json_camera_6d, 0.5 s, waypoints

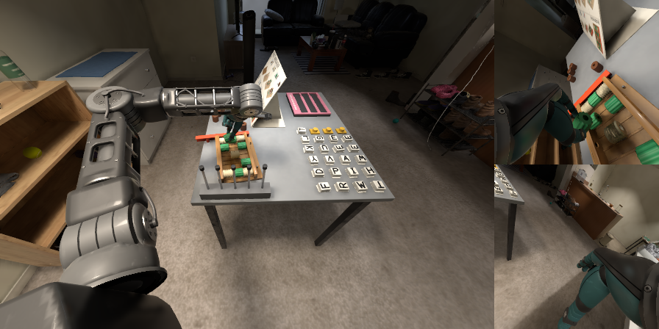R 409 471 112, 0 66 75, 89 -34 30, 96, tips 15 -12 123, 21 106 124, 4 106 125, -13 107 122. L -73 -123 683, -35 71 61, 25 70 -67, 16, tips 15 -26 124, 15 -68 126, 6 -44 64, -10 -43 57. Base. Head 63 49. Camera 557, 0 -66 -75
{"right": {"position": [0.409, 0.471, 0.112], "rotation": [-0.454, -0.670, 0.588, 0.891, -0.341, 0.300], "gripper": 0.096, "thumb": [0.015, -0.012, 0.123], "index": [0.021, 0.106, 0.124], "middle": [0.004, 0.106, 0.125], "ring": [-0.013, 0.107, 0.122]}, "left": {"position": [-0.073, -0.123, 0.683], "rotation": [0.900, 0.081, 0.428, 0.253, 0.702, -0.665], "gripper": 0.016, "thumb": [0.015, -0.026, 0.124], "index": [0.015, -0.068, 0.126], "middle": [0.006, -0.044, 0.064], "ring": [-0.010, -0.043, 0.057]}, "base": [0.000, 0.000, 0.000], "head": [1.100, 0.850]}

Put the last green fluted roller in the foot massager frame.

{"right": {"position": [0.408, 0.471, 0.112], "rotation": [-0.454, -0.670, 0.587, 0.891, -0.341, 0.300], "gripper": 0.096, "thumb": [0.015, -0.012, 0.123], "index": [0.021, 0.106, 0.124], "middle": [0.004, 0.106, 0.125], "ring": [-0.013, 0.107, 0.122]}, "left": {"position": [-0.075, -0.061, 0.659], "rotation": [0.851, 0.262, 0.455, 0.184, 0.663, -0.726], "gripper": 0.000, "thumb": [0.015, -0.034, 0.122], "index": [0.016, -0.059, 0.124], "middle": [0.006, -0.044, 0.065], "ring": [-0.010, -0.042, 0.058]}, "base": [0.000, 0.000, 0.000], "head": [1.098, 0.851]}
